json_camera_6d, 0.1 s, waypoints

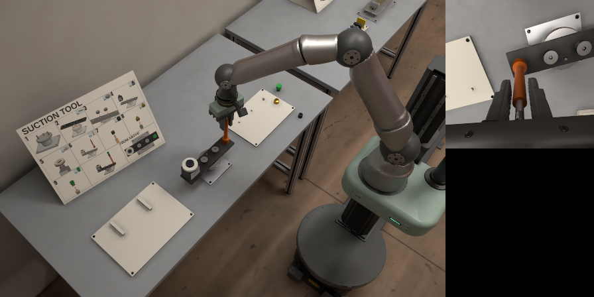R 11 -83 1402, -1 59 81, -78 50 -38, 21. Base. Camera 1249, 1 -59 -81
{"arm": {"position": [0.011, -0.083, 1.402], "rotation": [0.622, 0.635, -0.458, -0.783, 0.496, -0.375], "gripper": 0.021}, "base": [0.000, 0.000, 0.000]}

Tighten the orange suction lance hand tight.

{"arm": {"position": [0.012, -0.083, 1.402], "rotation": [0.913, 0.334, -0.233, -0.407, 0.734, -0.543], "gripper": 0.021}, "base": [0.000, 0.000, 0.000]}
